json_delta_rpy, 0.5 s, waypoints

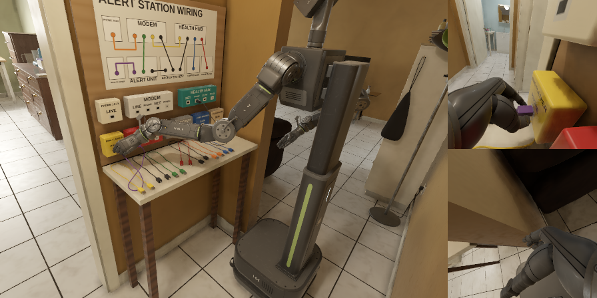R 209 -223 818, -3 94 -33, 70 -21 -68, 81, tips 13 -10 103, 18 89 104, 3 89 105, -11 90 102, -24 88 86. L 552 635 910, 71 16 -69, 22 -98 0, 7, tips 8 -26 104, 13 -54 107, 5 -38 53, -8 -36 47, -18 -35 42. Base. Camera -369 1014 1386, 58 -68 -44, -74 -67 7

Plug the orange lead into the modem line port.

{"right": {"position": {"x": -0.2, "y": -0.1, "z": 0.1}, "rotation": {"roll": 0.0, "pitch": -0.1, "yaw": 0.0}}, "left": {"position": {"x": -66.9, "y": -16.1, "z": 49.9}, "rotation": {"roll": 1.1, "pitch": -0.1, "yaw": -1.0}, "grip": 0.21, "thumb": {"thumb_x": 4.1, "thumb_y": 7.5, "thumb_z": 1.1}, "index": {"index_x": 0.1, "index_y": -5.9, "index_z": -1.0}, "middle": {"middle_x": 0.0, "middle_y": 1.6, "middle_z": 8.6}, "ring": {"ring_x": 0.2, "ring_y": 2.5, "ring_z": 8.9}, "little": {"little_x": 1.0, "little_y": 2.4, "little_z": 6.0}}, "base": {"forward": -0.2, "left": 0.0, "turn_left": 0.0}}
